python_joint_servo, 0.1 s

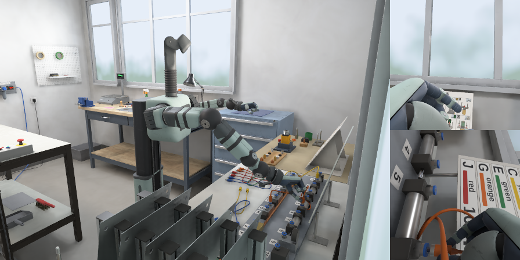R joints 102 16 15 66 -11 26 -71, 736 -234 89, 60 -32 -73, 71 63 31, 4, tips 12 27 104, 13 49 105, 6 37 54, -8 35 49. L joints 125 118 66 122 21 -12 -48, 447 381 320, 55 -72 -42, -82 -36 -45, 16, tips 13 -19 105, 13 -60 106, 5 -36 62, -8 -34 56. Torso joints 790. Base. Camera 671 -1313 632, -33 91 -25, 94 34 -1
right.servo_j([1.772, 0.273, 0.260, 1.155, -0.200, 0.450, -1.235])
right.gripper.move(0.004)
right.move_thumb(0.012, 0.027, 0.104)
right.move_index(0.013, 0.049, 0.105)
right.move_middle(0.006, 0.037, 0.054)
right.move_ring(-0.008, 0.035, 0.049)
left.servo_j([2.188, 2.062, 1.149, 2.129, 0.358, -0.206, -0.842])
left.gripper.move(0.016)
left.move_thumb(0.013, -0.019, 0.105)
left.move_index(0.013, -0.060, 0.106)
left.move_middle(0.005, -0.036, 0.062)
left.move_ring(-0.008, -0.034, 0.056)
torso.move(0.790)
base.move(0.000, 0.000, 0.000)

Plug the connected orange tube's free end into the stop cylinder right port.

right.servo_j([1.771, 0.273, 0.260, 1.153, -0.200, 0.449, -1.235])
right.gripper.move(0.000)
right.move_thumb(0.013, 0.033, 0.102)
right.move_index(0.014, 0.046, 0.103)
right.move_middle(0.006, 0.036, 0.056)
right.move_ring(-0.008, 0.034, 0.051)
left.move_index(0.013, -0.059, 0.106)
left.move_middle(0.005, -0.036, 0.061)
left.move_ring(-0.008, -0.034, 0.055)
